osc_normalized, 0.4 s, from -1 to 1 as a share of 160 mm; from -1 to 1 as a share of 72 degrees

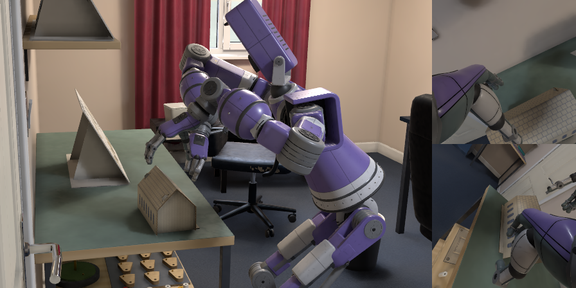R 403 82 892, 24 0 -97, 14 99 4, 33, tips 15 14 110, 15 80 110, 6 43 74, -10 40 66. L 495 254 1014, 9 -16 -98, -98 -17 -6, 96, tips 15 11 123, 21 -106 124, 4 -106 126, -12 -107 122. Base. Camera 638 1829 1460, -17 -95 -25, -99 16 3

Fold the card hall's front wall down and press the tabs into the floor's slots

[0.002, -0.005, 0.006, 0.000, 0.000, 0.000, 0.30, 0.000, 0.000, 0.000, 0.000, 0.000, 0.000, 0.000, 0.000, 0.000, 0.000, 0.000, 0.000, -0.008, 0.057, 0.101, 0.000, 0.000, 0.000, -1.00, 0.000, 0.000, 0.000, 0.000, 0.000, 0.000, 0.000, 0.000, 0.000, 0.000, 0.000, 0.000, 0.000, 0.000, 0.000]
